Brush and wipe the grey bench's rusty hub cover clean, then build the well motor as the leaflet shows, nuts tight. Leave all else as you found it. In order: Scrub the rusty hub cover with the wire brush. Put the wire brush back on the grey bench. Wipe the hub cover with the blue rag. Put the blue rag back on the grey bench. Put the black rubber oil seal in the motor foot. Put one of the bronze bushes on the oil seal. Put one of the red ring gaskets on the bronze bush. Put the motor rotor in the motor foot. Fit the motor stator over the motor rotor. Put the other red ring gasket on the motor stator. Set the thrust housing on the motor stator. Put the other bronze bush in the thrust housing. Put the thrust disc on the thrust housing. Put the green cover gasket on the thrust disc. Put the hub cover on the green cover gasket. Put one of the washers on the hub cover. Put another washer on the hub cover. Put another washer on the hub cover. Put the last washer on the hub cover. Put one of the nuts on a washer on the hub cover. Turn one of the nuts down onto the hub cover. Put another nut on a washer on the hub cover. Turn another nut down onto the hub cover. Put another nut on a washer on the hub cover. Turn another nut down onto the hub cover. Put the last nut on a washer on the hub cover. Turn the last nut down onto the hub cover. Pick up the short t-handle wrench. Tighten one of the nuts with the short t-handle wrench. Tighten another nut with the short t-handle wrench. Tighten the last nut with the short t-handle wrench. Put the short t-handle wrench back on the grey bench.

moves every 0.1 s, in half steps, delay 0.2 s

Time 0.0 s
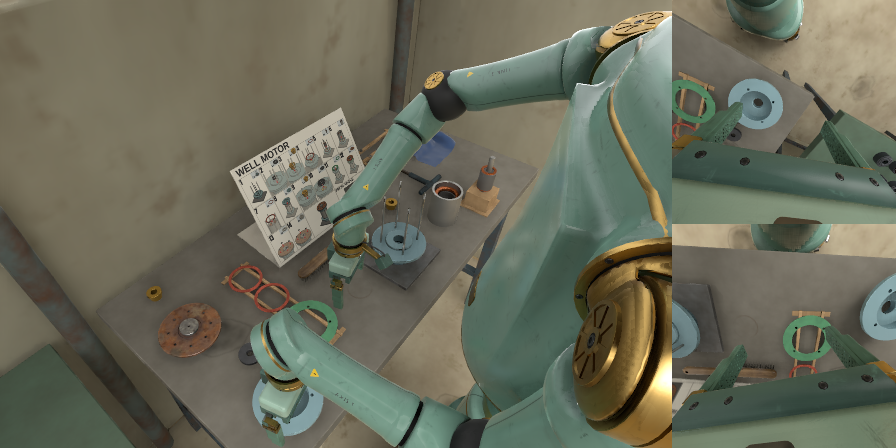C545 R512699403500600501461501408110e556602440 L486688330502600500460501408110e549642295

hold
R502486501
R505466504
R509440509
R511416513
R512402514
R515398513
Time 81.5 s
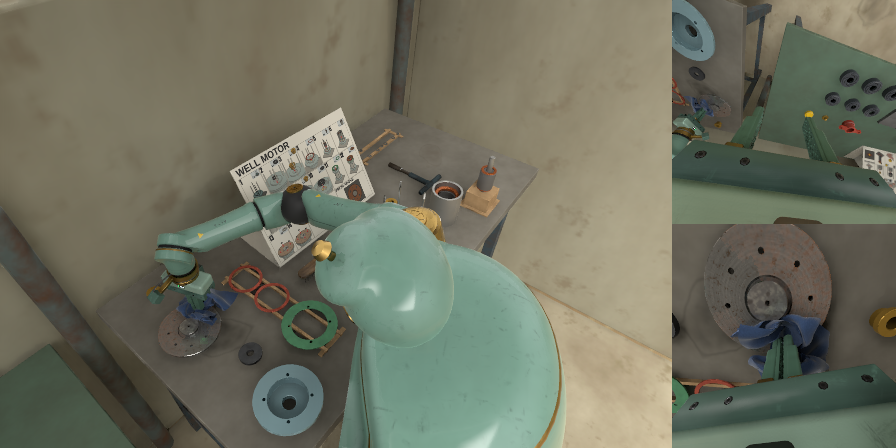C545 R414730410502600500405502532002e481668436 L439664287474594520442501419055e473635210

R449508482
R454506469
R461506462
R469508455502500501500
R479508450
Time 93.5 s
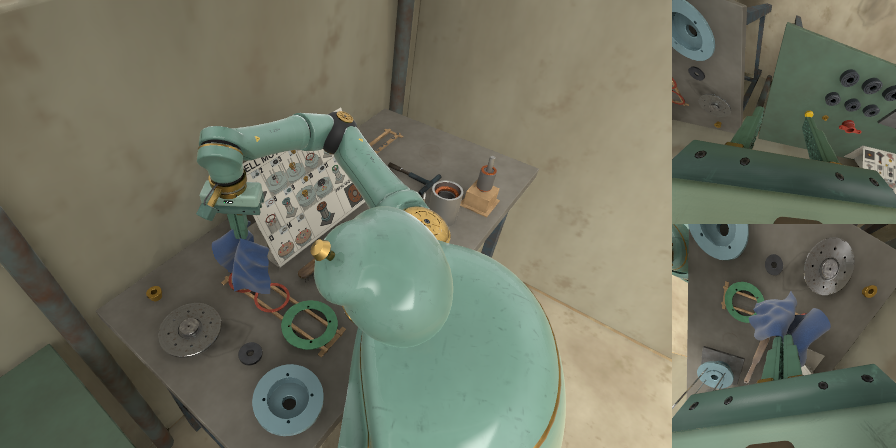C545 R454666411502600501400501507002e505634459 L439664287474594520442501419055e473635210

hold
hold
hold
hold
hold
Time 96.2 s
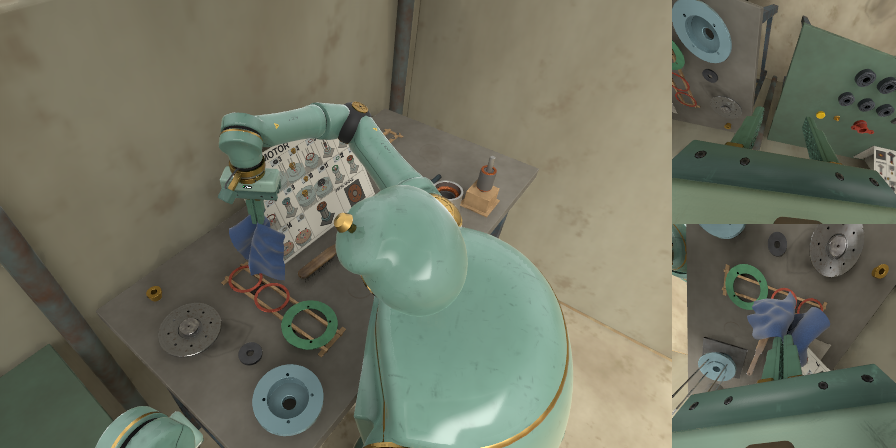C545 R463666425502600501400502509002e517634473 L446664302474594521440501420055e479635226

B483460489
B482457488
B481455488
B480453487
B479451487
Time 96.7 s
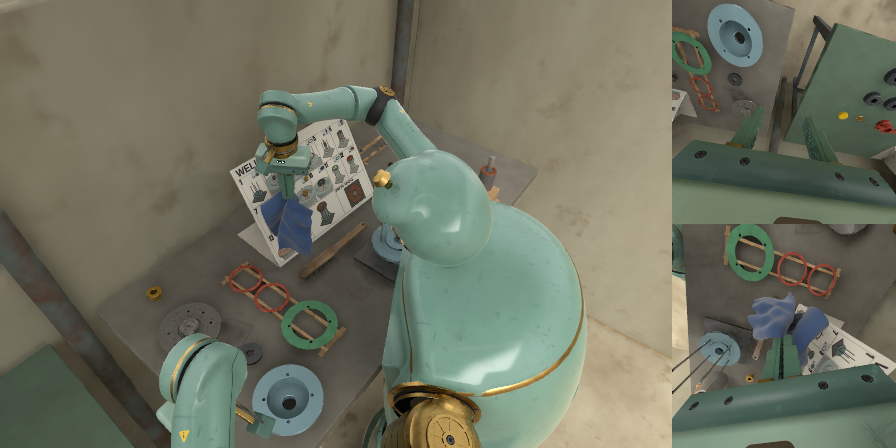C545 R480666447502600501401501513002e536634494 L457664324475594522437501423055e488635248

B478449486
B478447486
B477446485
B477446485
B477446485
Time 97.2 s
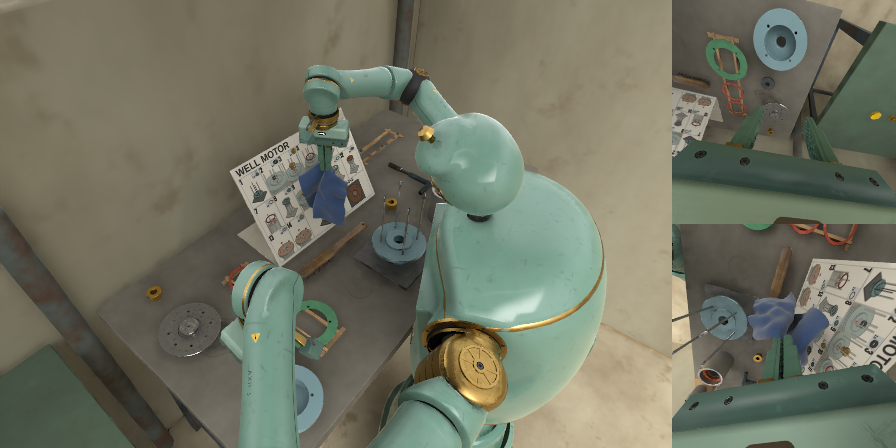C545 R502666474502600501402501518002e560634518 L473664353476594523433501426055e500635275

B477446486
B477446486
B478447486
B478448486
B478449486
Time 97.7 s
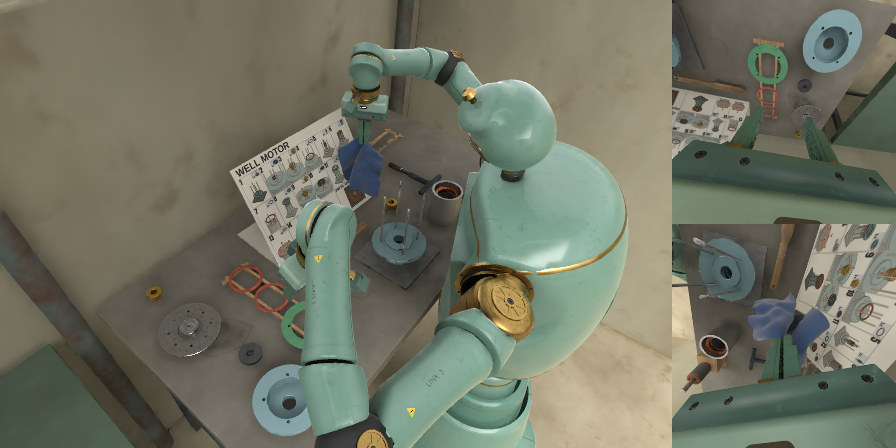C545 R527666502502600501403501523002e587634543 L492664382477594524429501430055e514635303

B479450486
B480453487
B481454488
B482457489
B483460489
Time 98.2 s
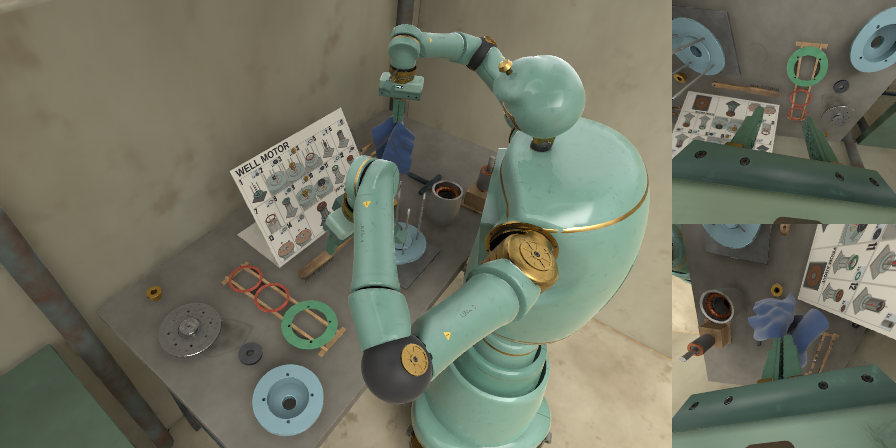C545 R551666526502600500404501528002e613634564 L510664408479594525426501433055e528635328

B484463490
B486466491
B487469492
B489473492
B491477493
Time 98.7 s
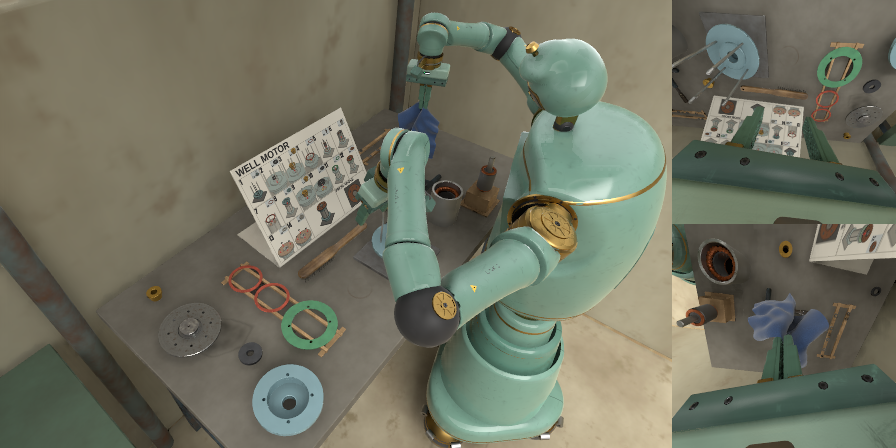C545 R570666544502600500405501531002e633634579 L525664428480594526423501436055e540635346

B492481495
B493485496
B495489497
B497493498
hold
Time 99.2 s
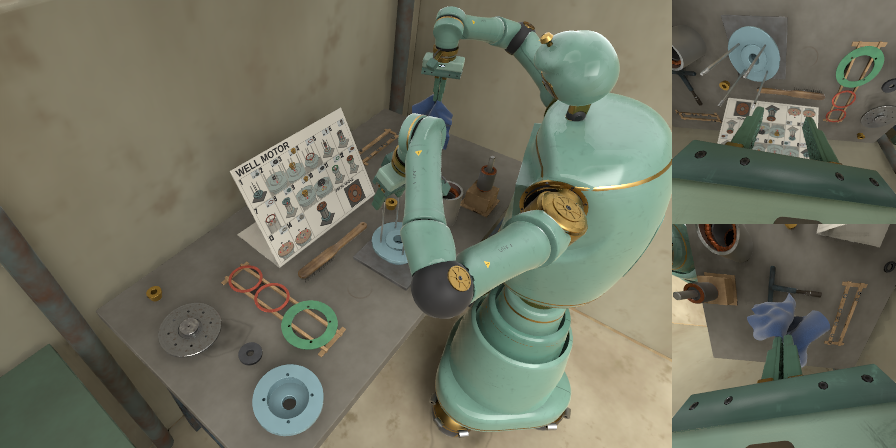C545 R581666553502600500406501533002e643634586 L533664438480594527422501438055e546635354

hold
hold
hold
hold
hold
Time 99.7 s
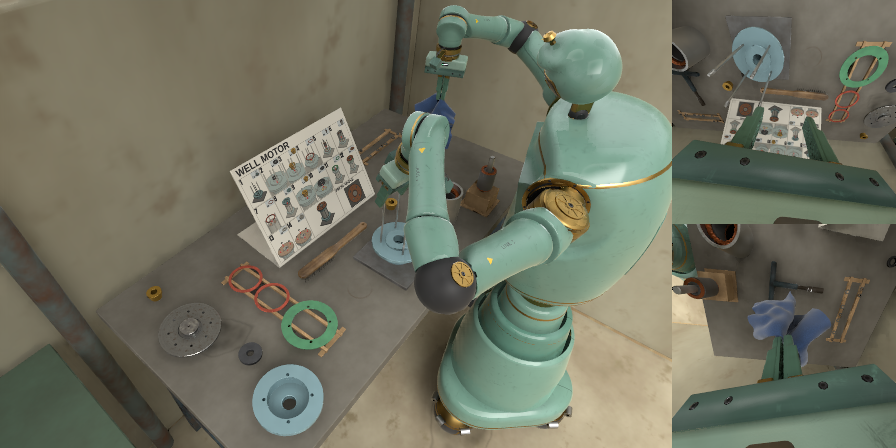C545 R582666554502600501406501534002e644634586 L534664439480594527422501438055e546635355

hold
hold
hold
hold
hold
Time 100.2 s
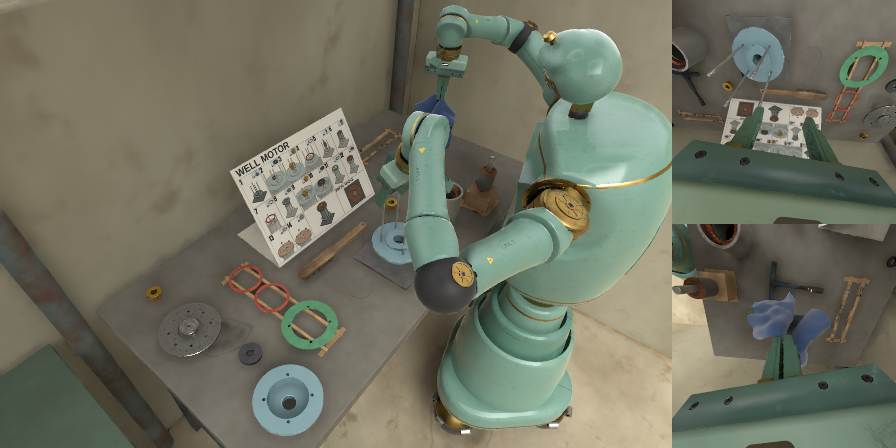C545 R582666554502600501406501533002e644634586 L534664439480594527422501438055e546635355

hold
hold
hold
hold
hold
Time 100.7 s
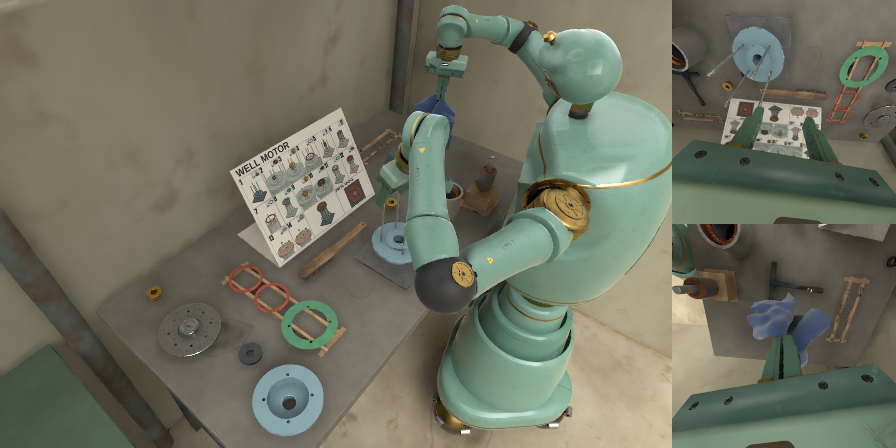C545 R582666554502600500406501533002e644634586 L534664439480594527422501438055e546635355

hold
hold
hold
hold
hold
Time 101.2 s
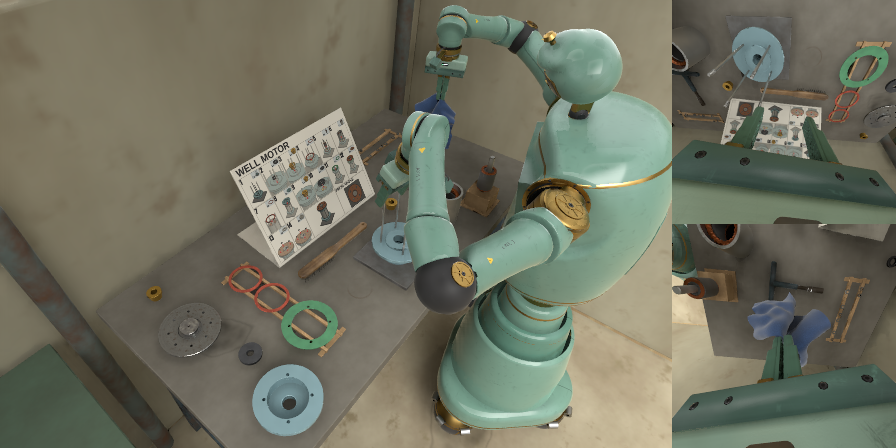C545 R582666554502600500406501533002e644634586 L534664439480594527422501438055e546635355

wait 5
R506508512500502500500
R511518525500506500500
R517530542500510500500
R521538553500514500500
R525544558502514501500
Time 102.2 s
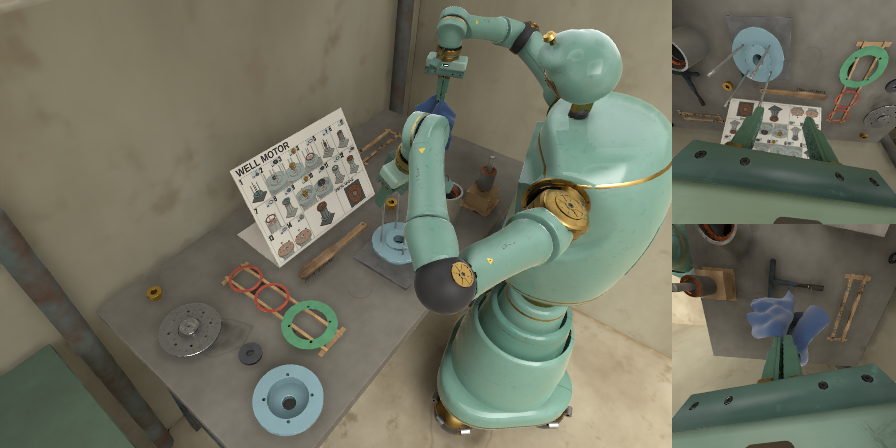C545 R583669557502600500407502536002e648636587 L534664439480594527422501438055e546635355

R526544559502514501500
R525544558500514500500
R523542556500514500500
R522542558502514501500
R522542555502514501500
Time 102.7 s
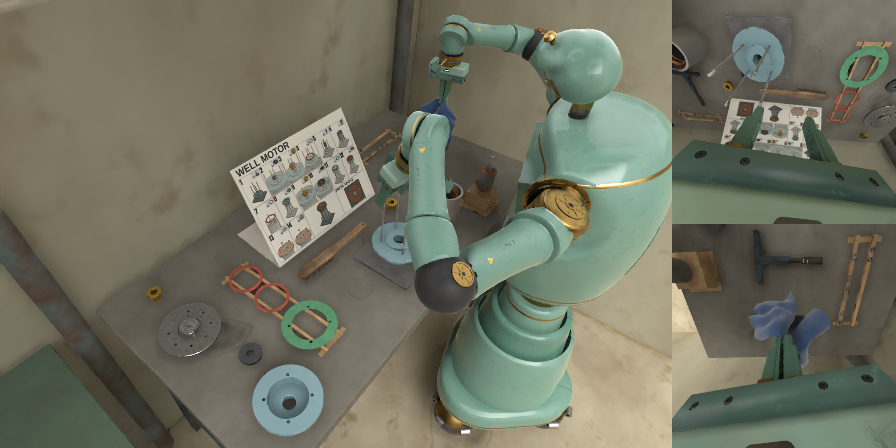C545 R589680573502600500412502547002e660642589 L534664439480594527422501438055e546635355

R517544545500512500500
R512548531500510500500
R505552516500508500500
R502554507502506501500
R500554503502506501500
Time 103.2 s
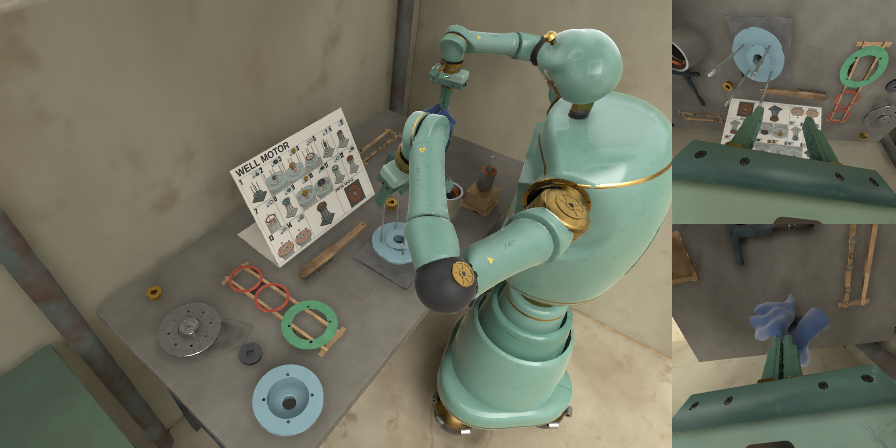C545 R593693584501600500417501556002e666647589 L534664439480594527422501438055e546635355

R500554503500506500500
R500554503500506500500
R499552502
R499550502502504501500
R499550502500504500500
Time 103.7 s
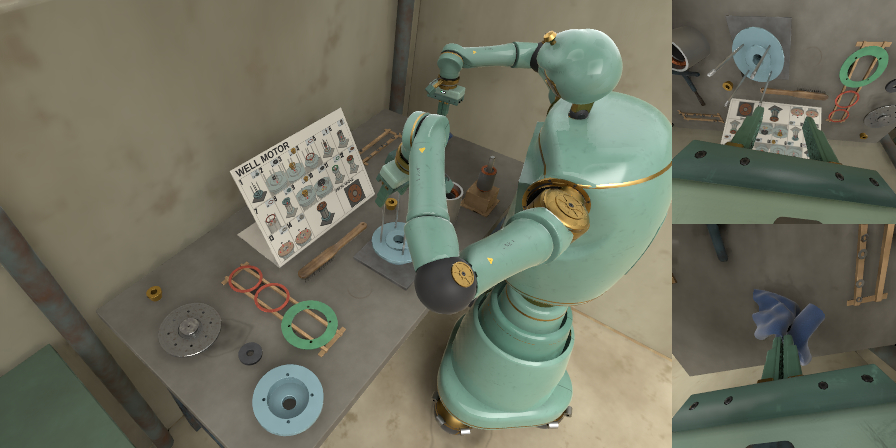C545 R593707585502600500420501561002e666651589 L534664439480594527422501438055e546635355

R498548503500504500500
R499544502
R499542502
R499542502
R499544502
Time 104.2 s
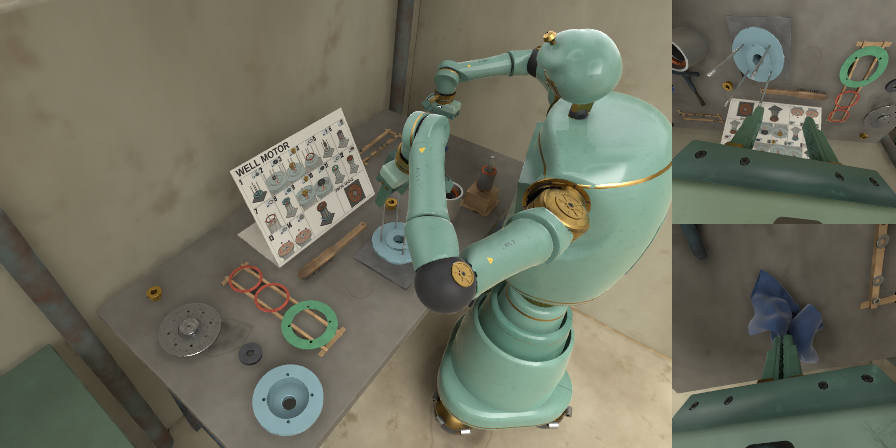C545 R592720586502600500422501563002e664655589 L534664439480594527422501438055e546635355

R499542502
R499534502
R500524500
R500512500
hold
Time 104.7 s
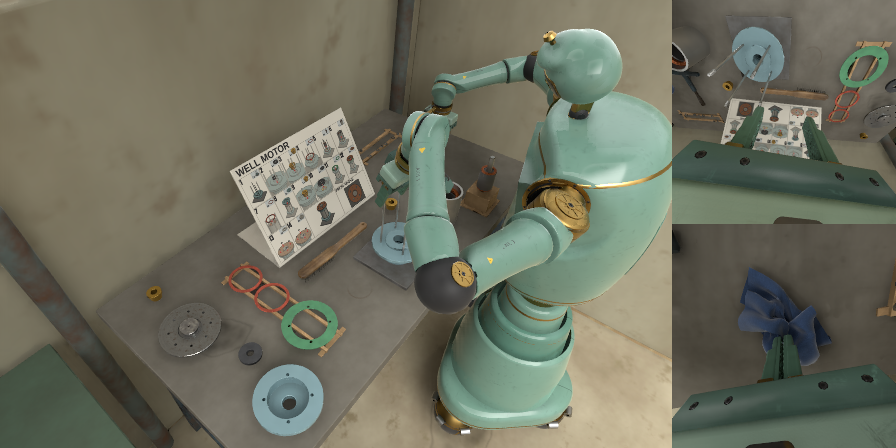C545 R592730586502600500422501563002e663659588 L534664439480594527422501438055e546635355

hold
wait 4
R503498500
hold
hold
R500500500
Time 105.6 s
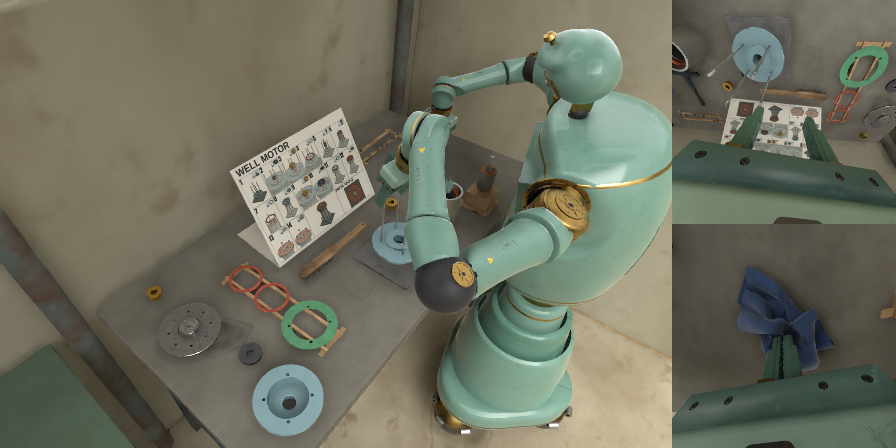C545 R592731586502600500422501562002e663659588 L534664439480594527422501438055e546635355

R500500500500500500540
R500500500500500500540
R500500500500500500539
hold
R501496498
R501482498
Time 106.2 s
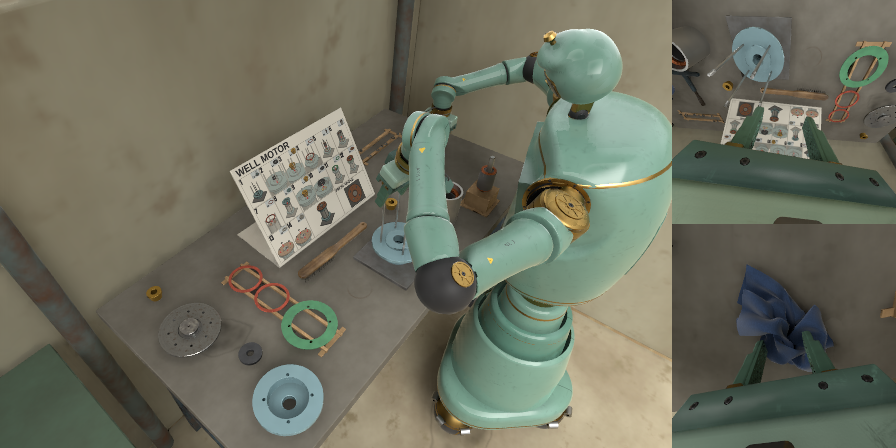C545 R592731586502600500422501562050e663659588 L534664439480594527422501438055e546635355

R500466500
R502444501
R500430500
R490430497498504503500
R475442494494508508500
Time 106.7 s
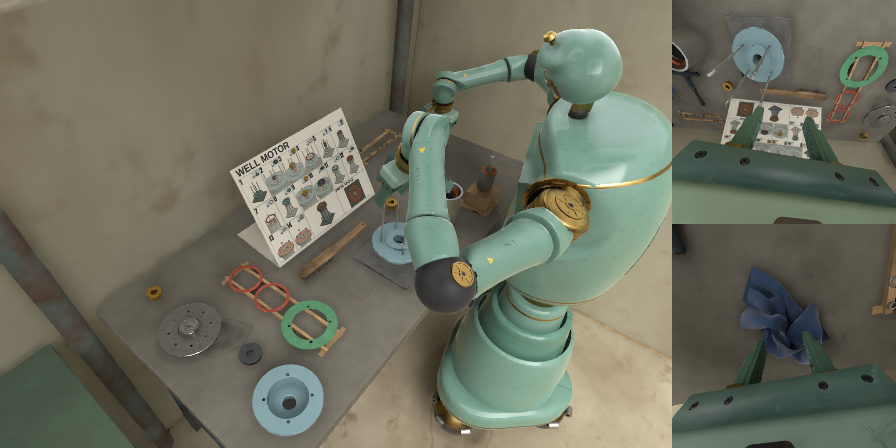C545 R592723586501600500422501562050e664655589 L534664439480594527422501438055e546635355

R455464490491516513500
R438478487487522518500
R427486484485526521500
R426484483484524523503
R426484483484524523500
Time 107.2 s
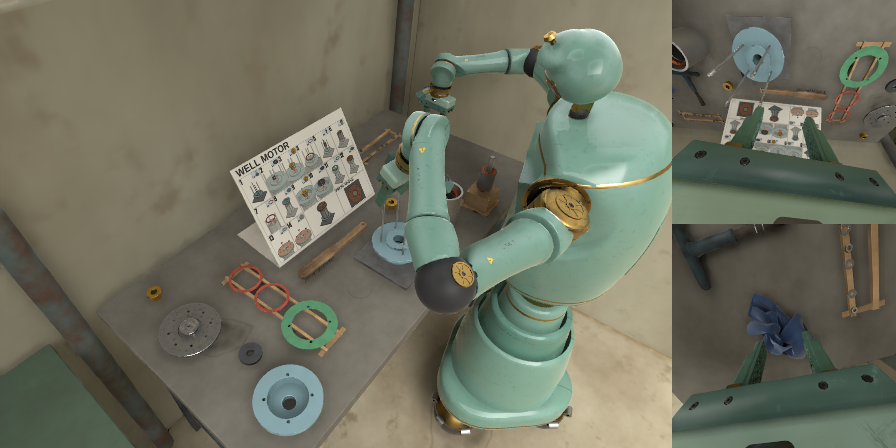C545 R581711585490599493431498572050e660655589 L534664439480594527422501438055e546635355

R425484485485526521496
R426486483486526522500
R427486484485526524500e475510497
R426486486485526524500
R425488487485526524500
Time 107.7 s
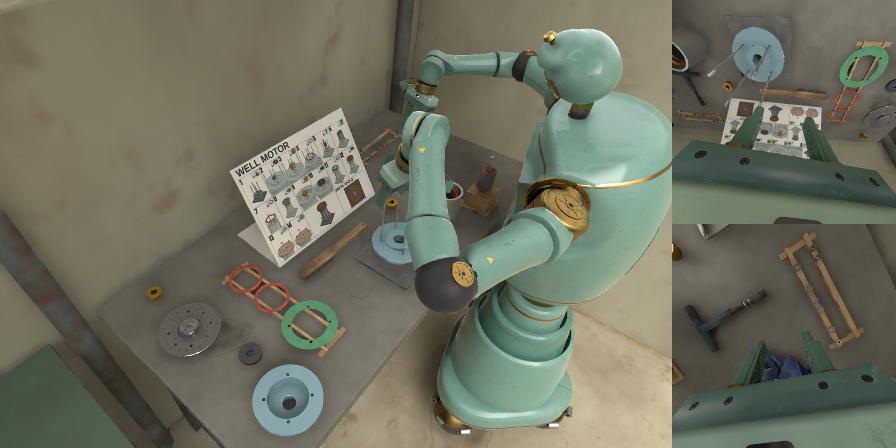C545 R562707581469594484449498586049e652659588 L534664439480594527422501438055e546635355

R421500487490526525500
R419514488494526525503
R418524487497526525500
R417530489497526525495
R417530489498526526500
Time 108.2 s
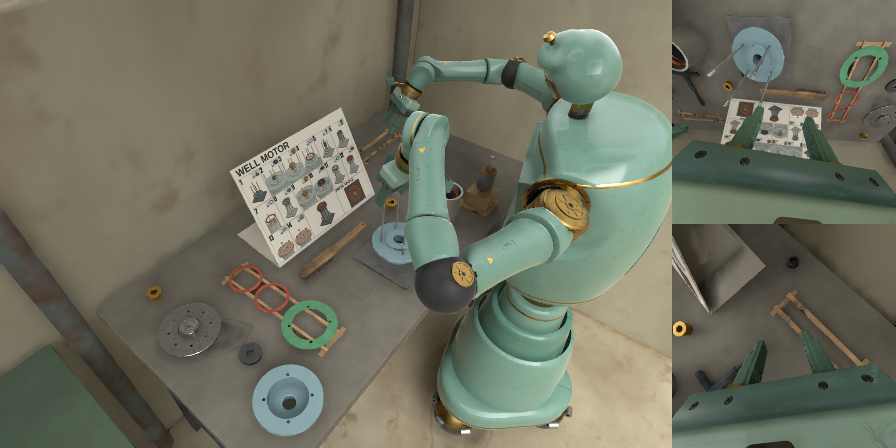C545 R541708578447584485471499596052e643665585 L534664439480594527422501438055e546635355

R415532490500528527500
R415530490499528529500
R415530490498528526500
R417530489498528526500
R419530488498526526503
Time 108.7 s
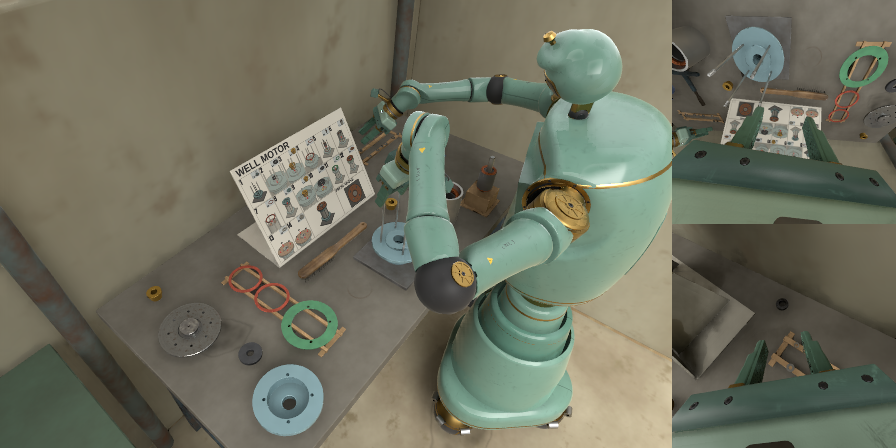C545 R520715575428570498495497600047e631677577 L534664439480594527422501438055e546635355

R435524490499522522500
R453518493501516516497
R478508496503510510500
R494502498
hold
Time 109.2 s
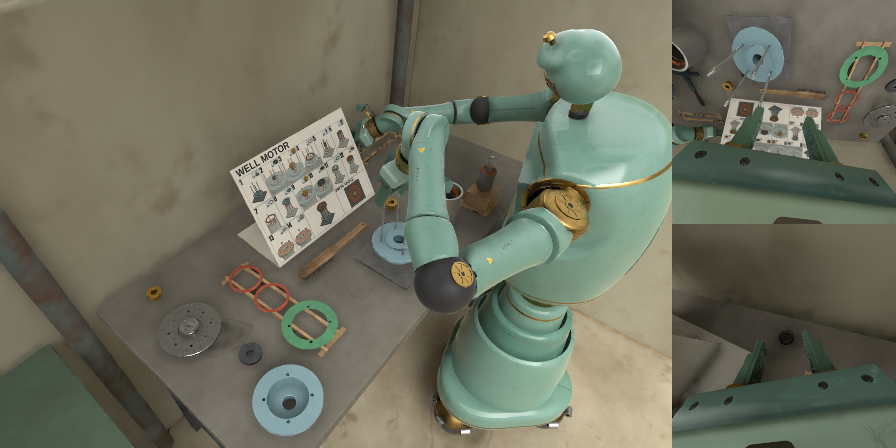C545 R503722573418556511514500599046e620686566 L534664439480594527422501438055e546635355

R500500500
hold
hold
hold
hold
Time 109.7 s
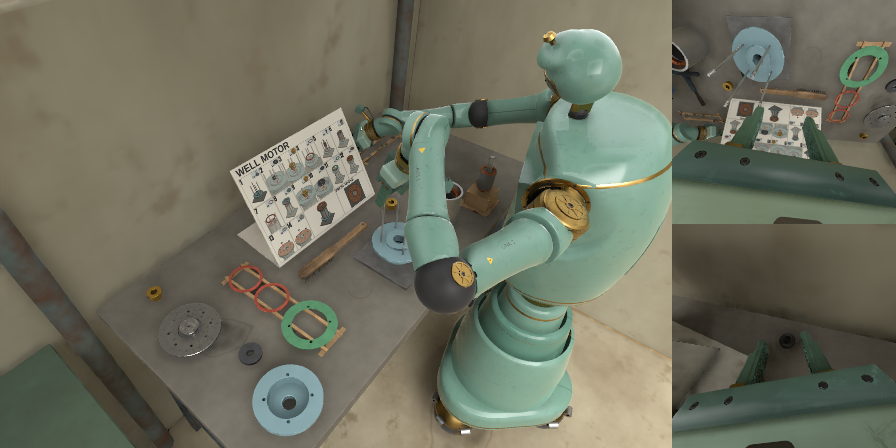C545 R503722573418555513515499599046e620687566 L534664439480594527422501438055e546635355

R494504501
R489510502500500500503
R480518503
R475524504500500500494
R470526503
R471526506
R476520505
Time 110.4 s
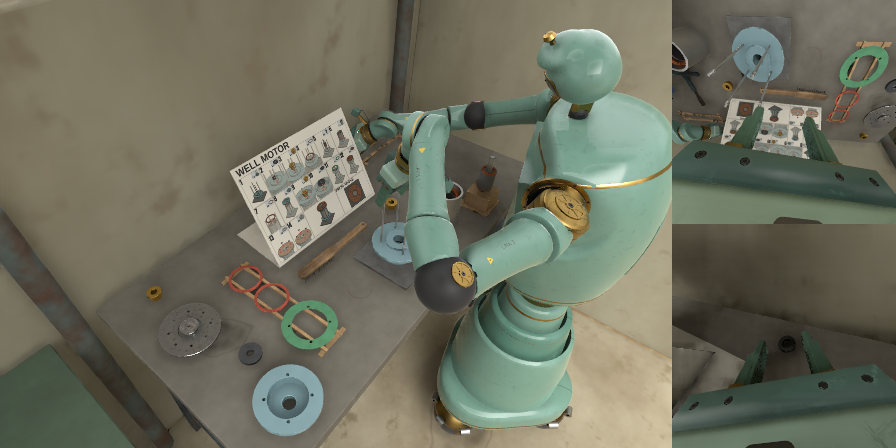C545 R498726574418556513515499599043e614687561 L534664439480594527422501438055e546635355

R485514504
R493506502
hold
hold
R500504500
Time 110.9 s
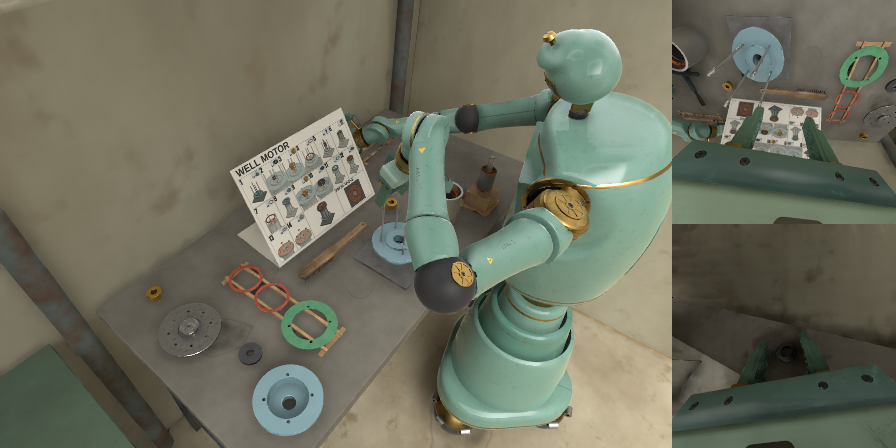C545 R493731575418555513515499599043e608685556 L534664439480594527422501438055e546635355

R500508500
R500510500
R501508498
R503506500
hold
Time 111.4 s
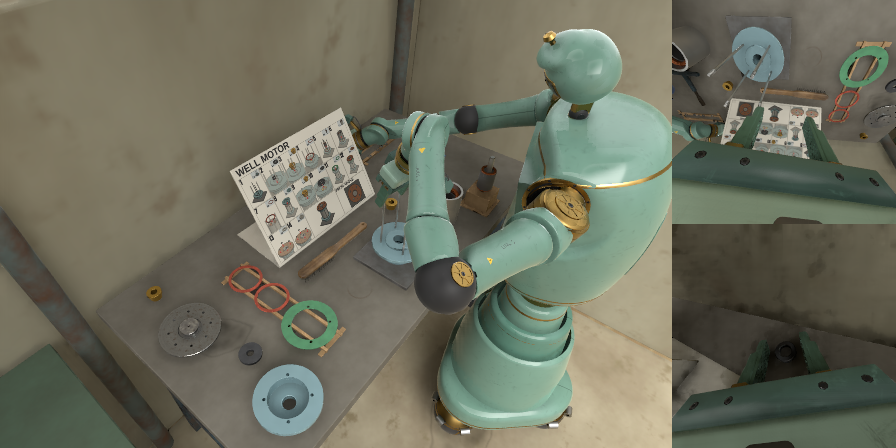C545 R493732575418556513515499599043e608686555 L534664439480594527422501438055e546635355

hold
R500498500500500500496
hold
R500498500500500500496
hold
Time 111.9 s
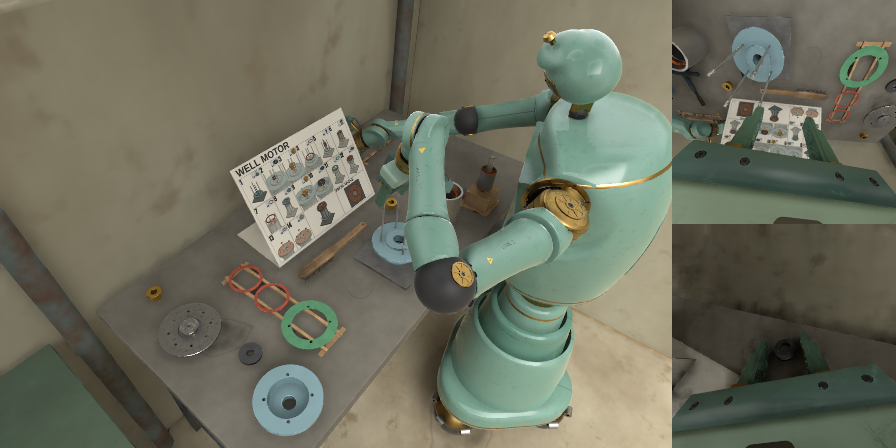C545 R493733575418556513515499599039e608686555 L534664439480594527422501438055e546635355

R500498500499500502496
hold
R503500500500500500496
hold
R502498501500500500496
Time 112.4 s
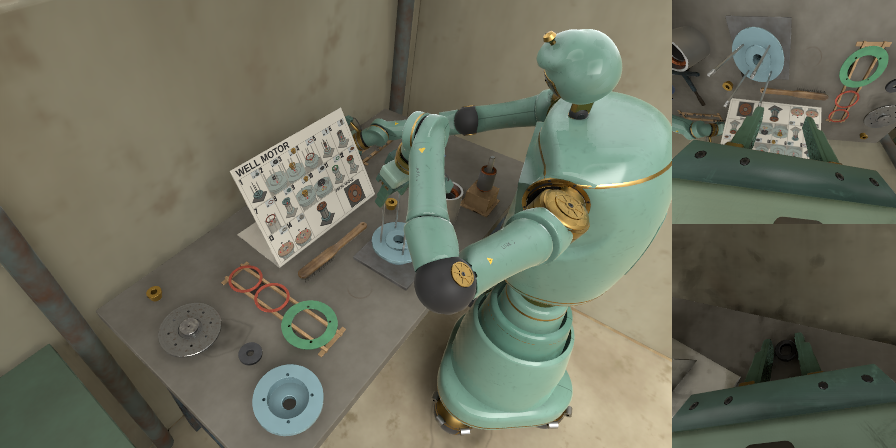C545 R493733575417555512515500599029e608686555 L534664439480594527422501438055e546635355

R500498500
hold
hold
hold
R500490500
R500480500
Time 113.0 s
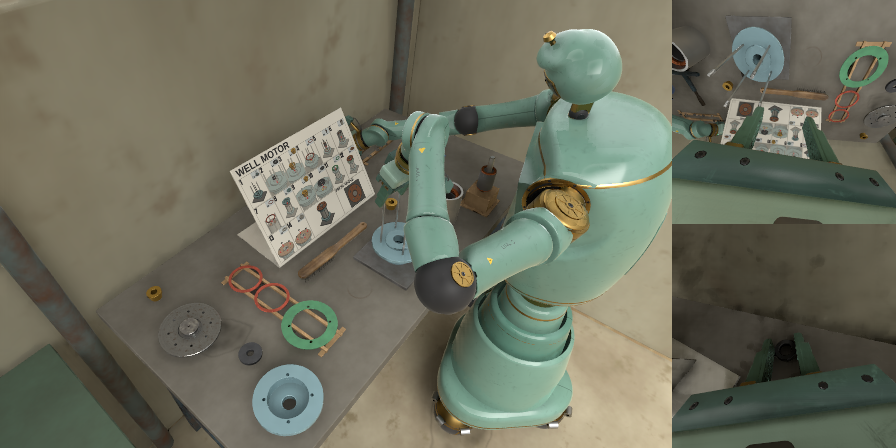C545 R493733575418555513515500599029e608686555 L534664439480594527422501438055e546635355

R503468500
R506462499
R516456499
R527454497
R540456497
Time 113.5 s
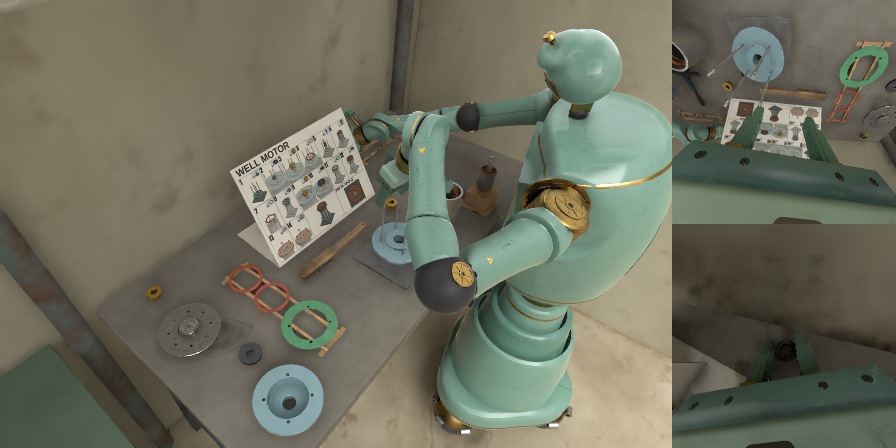C545 R495725575418555513515499599029e611685560 L534664439480594527422501438055e546635355

R545456496
R545456496
R542458496
R535464496
R527474497
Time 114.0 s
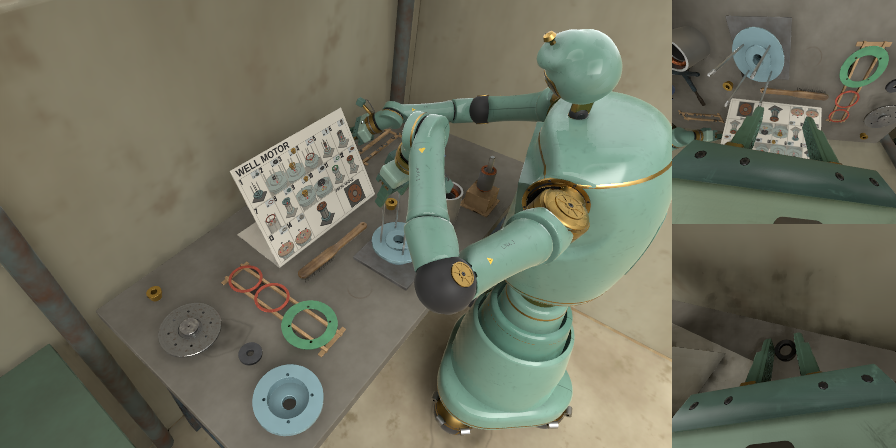C545 R505714574418555513515499599029e623684570 L534664439480594527422501438055e546635355

R514486498
hold
hold
hold
R500494500 L503494500
R500482500e499488494 L503484500e503488500
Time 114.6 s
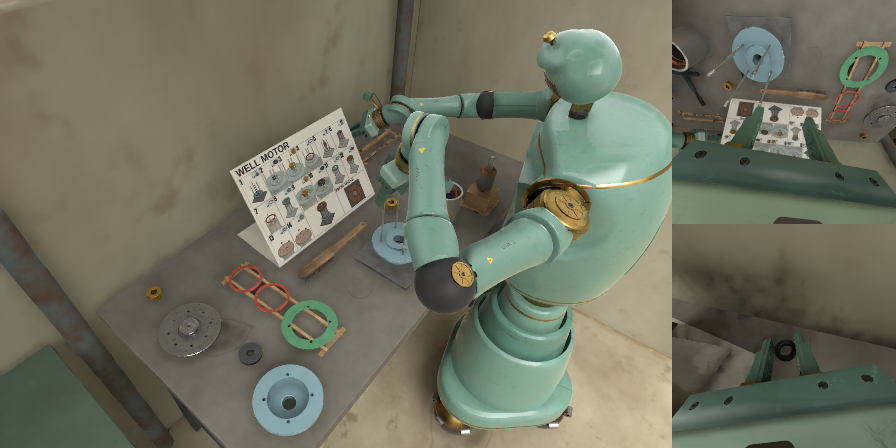C545 R509710574418555513515500599029e626683572 L534664439480594527422501438055e546635355

R502466501e502478487 L503470500e506474499
R503450500502500501500e503468482 L504454498e507460500
R504446498e502462484 L504444498e507456500
R500446500e501458486 L501446498e507454500
R500454500e501460486 L500454500e508458499
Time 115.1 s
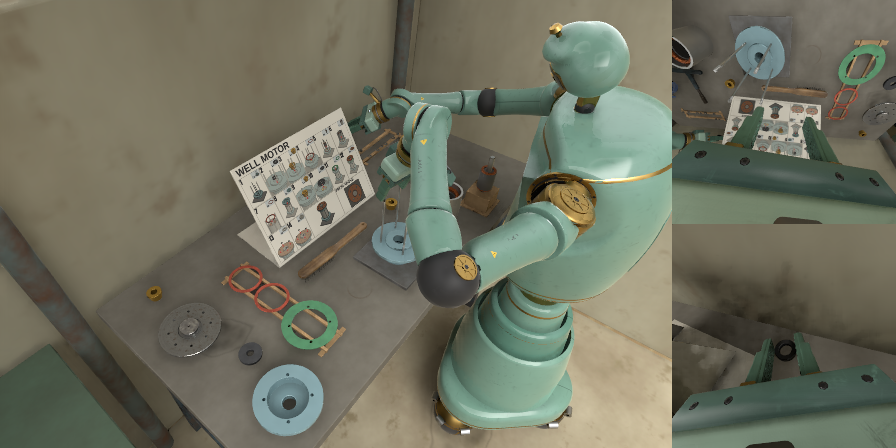C545 R509702574417555513515499599029e627676570 L535656438480594527422501438055e547627355

R502460501e501460486 L500458500e508460499
R501456498e501458486 L500456500e507458500
R501454498e499456487 L500456500e507456500
R500456500e501456488 L500456500e507456500
R502462501e501458488 L500460500e506460499
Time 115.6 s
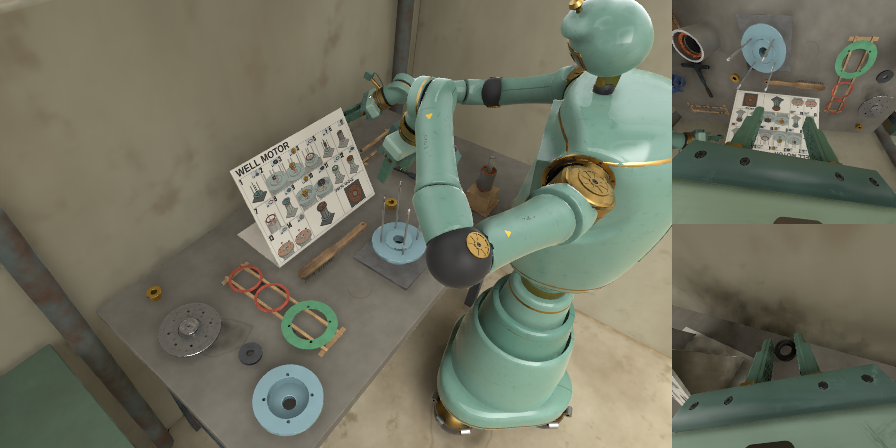C545 R509690574417555513515499599029e627665566 L534644438480594527422501438055e549616356

R500462500e499458487 L500460500e506460499
R501460498e499458487 L500458500e506458499
R501462498e499458487 L500462500e506460499
R502476501e498464486 L500474500e504468498
R500490500498500499500e497482490
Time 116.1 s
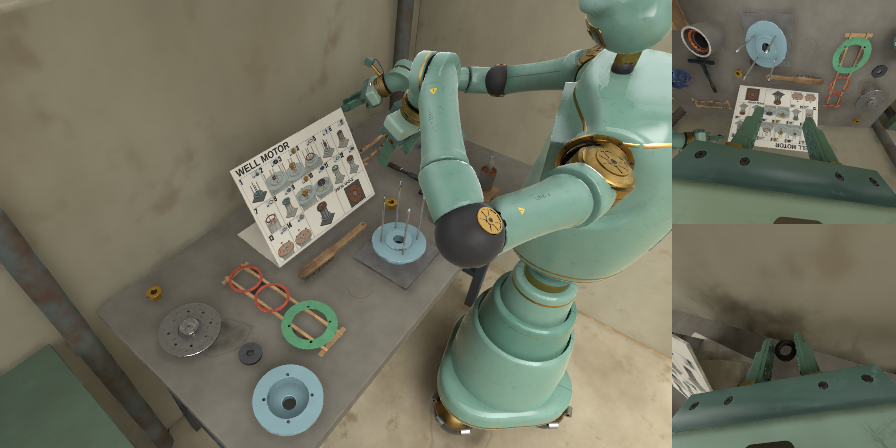C545 R509680574417555513515499599029e627654563 L534633438480594527422501438055e551605356

hold
R500502500
hold
hold
R516500482502494501500
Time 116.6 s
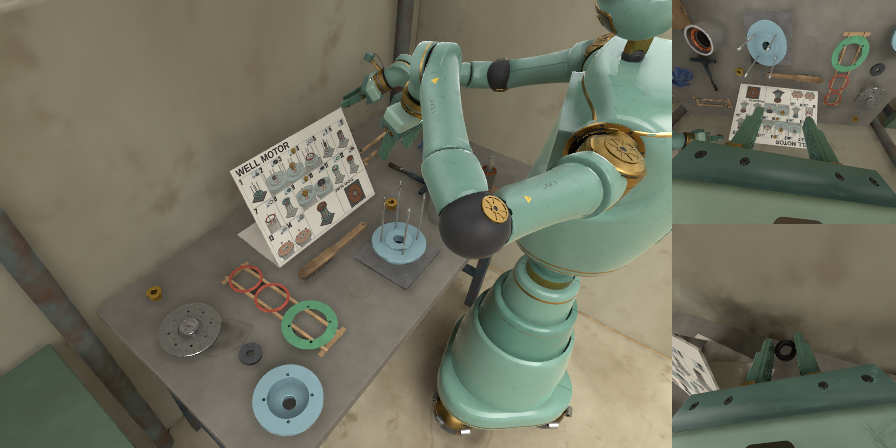C545 R508678574418556512515500599029e626652562 L534631439480594527422501438055e551603356

R531504464500484500500
R551506443500474500500
R565504428500468500500
R570508420500464500500
R571510416500464500500
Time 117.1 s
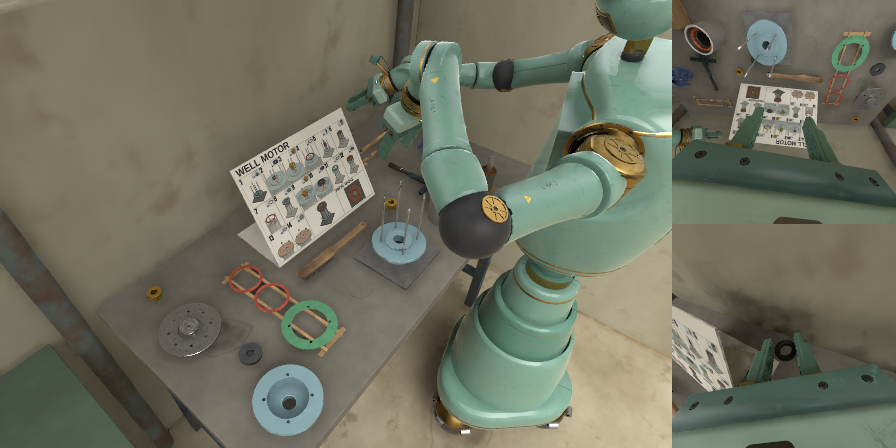C545 R516679566417555503502499600029e636655566 L534631439480594527422501438055e551603356

R571510416500462500500
R573510417498462499500
R567510415498464499500
R560512410500466500500
R549516405500468500500
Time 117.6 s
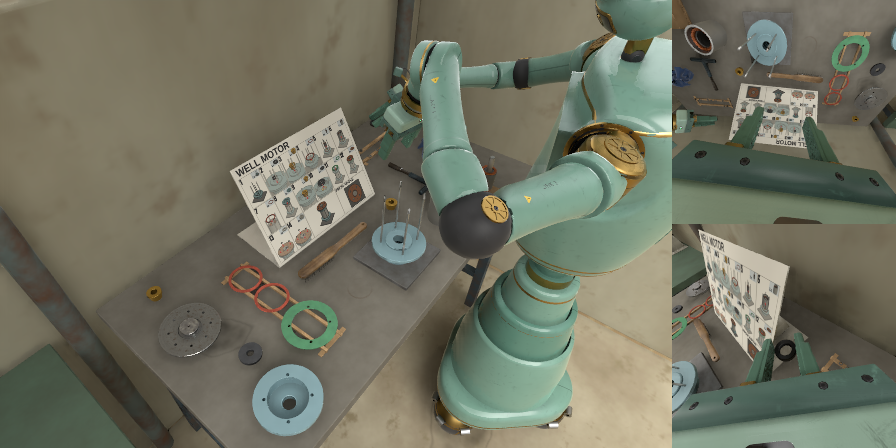C545 R534682545420555477471499596029e650655572 L534631439480594527422501438055e551603356

R542518402498472499500
R537518398498472499500
R535518397500472500500
R535520397500472500500
R536518400500474500500
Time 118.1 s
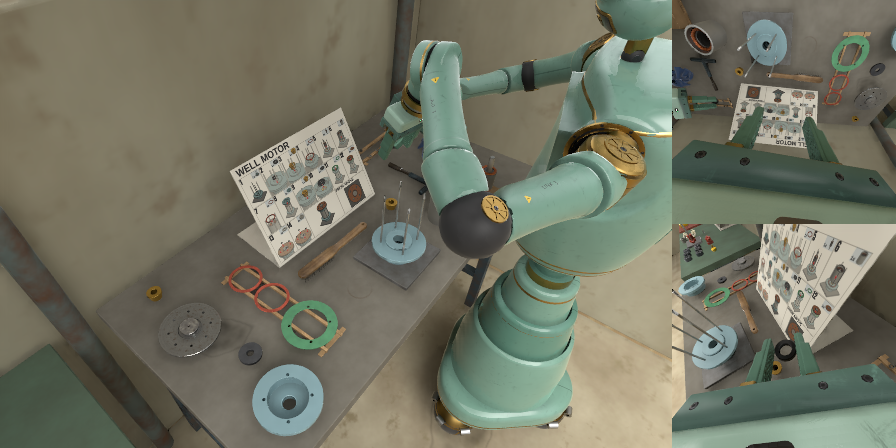C545 R546686520429556457447499585029e652658570 L534631439480594527422501438055e551603356

R537518401498474499500
R538520404498474499500
R533522410500476500500e479514482
R526526417500480500500
R513532431500486500500
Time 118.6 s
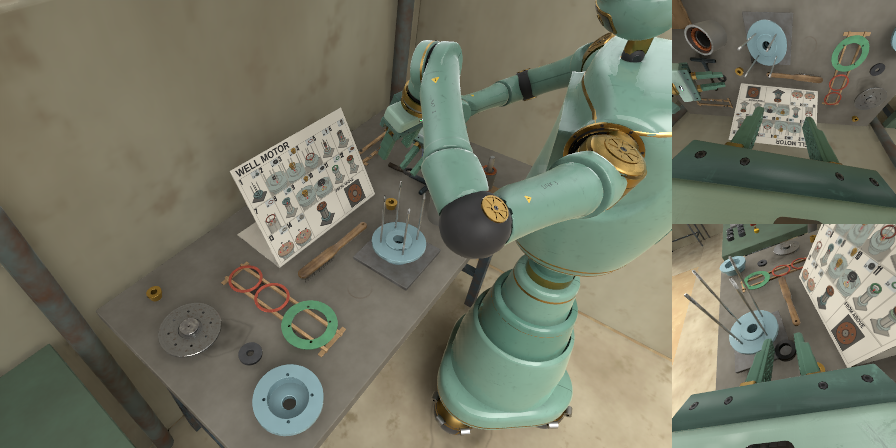C545 R555692494441556441429499570029e648663565 L534631438480594527422501438055e551603356

R506538440
R502542447500496500500
R499540450
R499534460500498500500
R500524473
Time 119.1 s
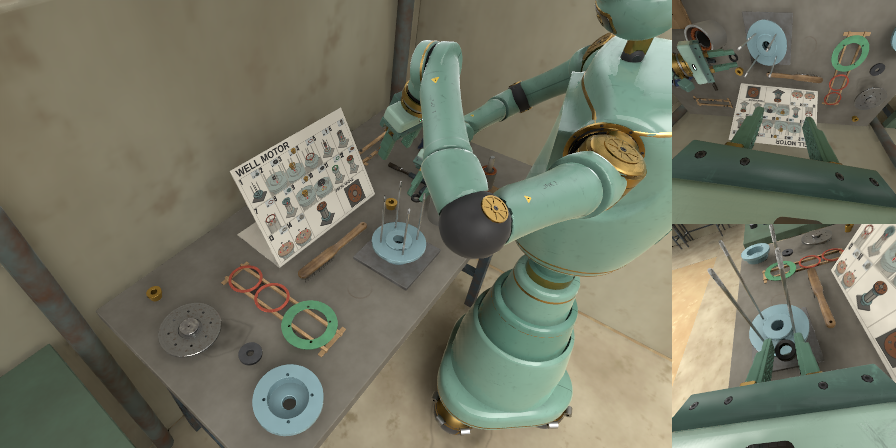C545 R557701477447556436423499563029e643670556 L534631438480594527422501438055e551603356

R501512486
hold
hold
hold
R496504495
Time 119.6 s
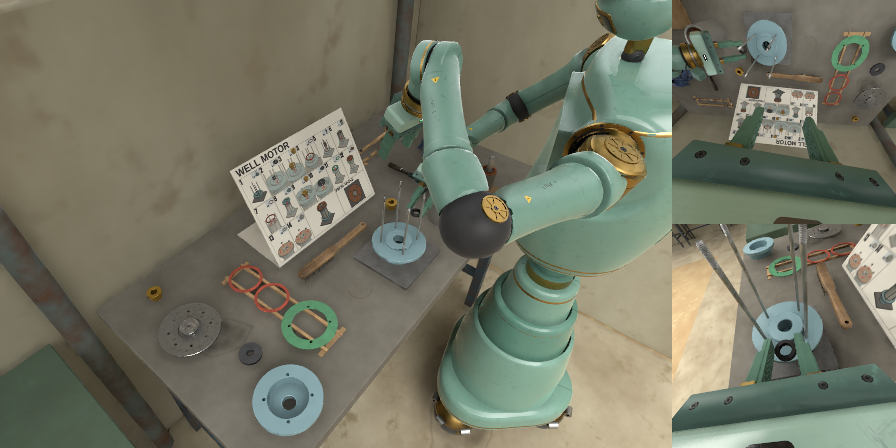C545 R557706472447556436422499563029e642673553 L534631438480594527422501438055e551603356

R489510487
R484516478
R480520473
R478520472
R478518472
R478512472499500502500
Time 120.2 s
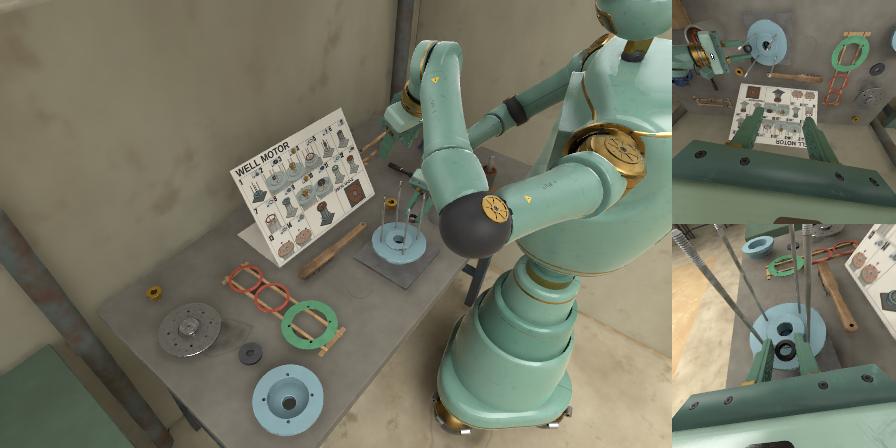C545 R553709467447556436422499563029e638675547 L534631438480594527422501438055e551603356

R480508473
R479508475
R478508476500500500500
R483506480
R489502485
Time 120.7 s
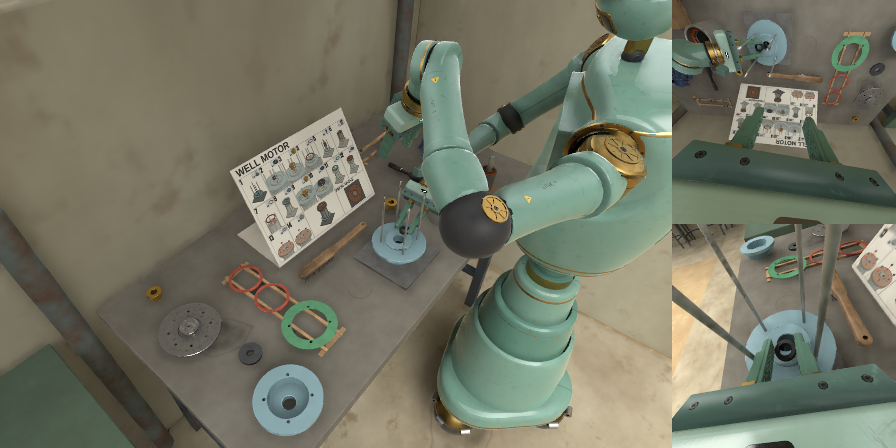C545 R547713460447555435422499563029e632676540 L534631438480594527422501438055e551603356

hold
R500500497
hold
hold
hold
